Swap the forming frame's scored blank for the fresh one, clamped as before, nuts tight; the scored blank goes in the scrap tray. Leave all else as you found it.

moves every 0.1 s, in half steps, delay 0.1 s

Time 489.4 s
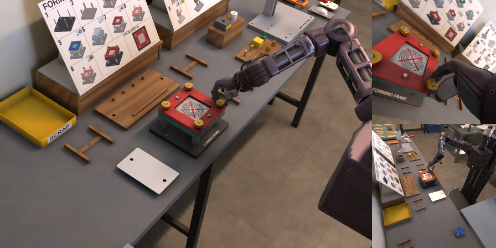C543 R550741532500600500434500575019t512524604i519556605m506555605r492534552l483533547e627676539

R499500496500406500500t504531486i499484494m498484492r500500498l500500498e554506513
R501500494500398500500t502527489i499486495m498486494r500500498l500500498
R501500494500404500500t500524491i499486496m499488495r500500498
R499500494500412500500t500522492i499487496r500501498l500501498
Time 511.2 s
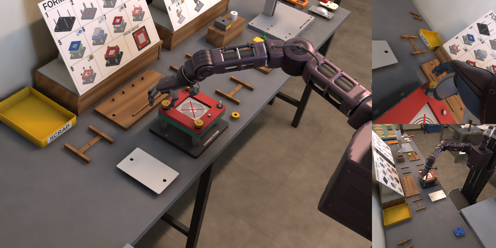C543 R506740525500600500402500522048t518520605i522580605m507581605r492535548l483534543e595686524

R462500517
R459500494
R468500474
R487498463
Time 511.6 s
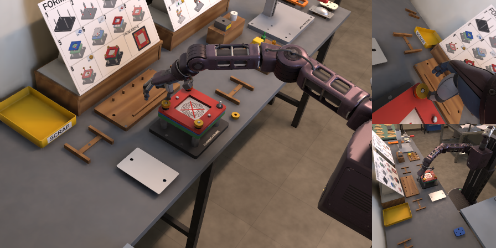C543 R500741528501600500402501522046t508522604i522580605m507581605r492535548l483534543e588689518

R506498459
R526500466
R540502480e532474530
R543502502
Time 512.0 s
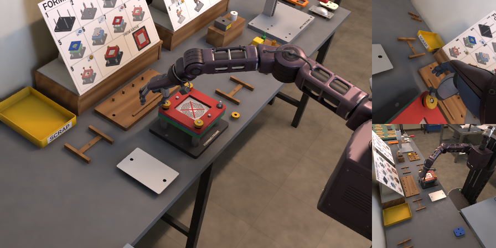C543 R501740522500600500402500521036t513532602i522580605m507581605r492535548l483534543e591686520

R537502521
R519502536
R498500543
R476500534
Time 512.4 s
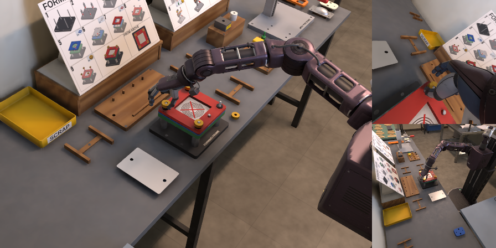C543 R506740524500600500402500521046t518522604i522580605m507581605r492535548l483534543e595685524

R462502515
R460502491
R470500474
R489498463
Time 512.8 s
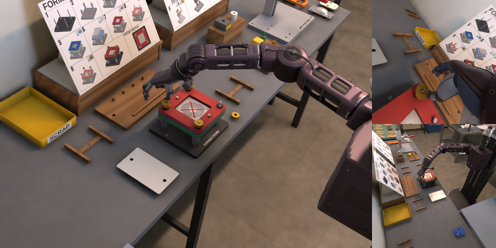C543 R500740528501600500402501522043t509525603i522580605m507581605r492535548l483534543e588689518

R509500460
R528500470
R540500484e532472530
R541498506
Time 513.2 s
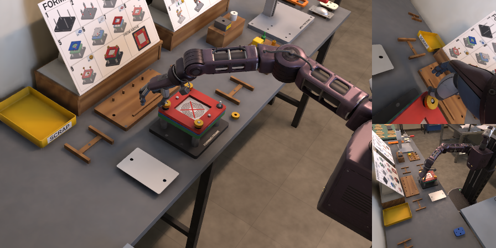C543 R500740522500600500402500521038t514530602i522580605m507581605r492535548l483534543e590687519

R535496519
R521496519
hold
hold
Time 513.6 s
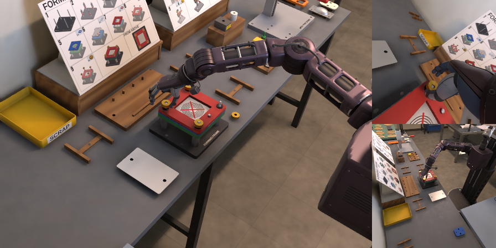C543 R507739524500600500402500522046t513522604i522580605m507581605r492535548l483534543e596683524

hold
Rt500497500i498492500m498494500r500498508l500498507
Ri498486500m498488500
Rt501497500i498486500m498488500
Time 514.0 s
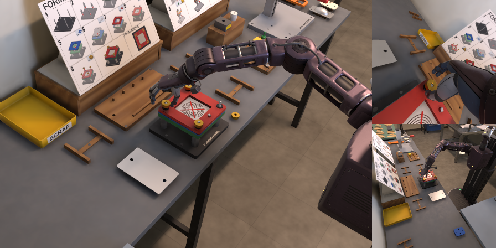C543 R507739524500600500402500522043t512521604i521576605m506577605r492534552l483533547e596684524

Rt501497500i499487500m499488500
Rt500497500i500488500m500488500
Rt500497500i500489500m500488500
Ri500496500m500489500
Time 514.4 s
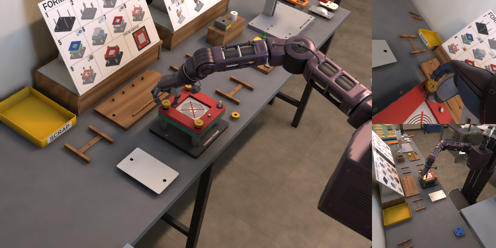C543 R507739524500600500402500522030t513517604i520559605m505561605r492533556l482532550e596683524

Ri500501500m500495500
R502500498t500501500i500499500m500499500
Rt500506499i500496499m500498498r500500499l500500499
Rt501512498i499493498m500495497r500500498l500500498
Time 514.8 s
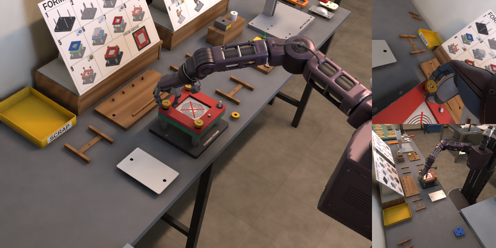C543 R507739524500600500402500522028t513516604i520557605m505556606r492533556l482532550e596683524

Rt501517496i499491497m500492496r500500497
Rl501500498
Rt501514497i499490498m500491498r500500498l501501498
R502494498r500500498
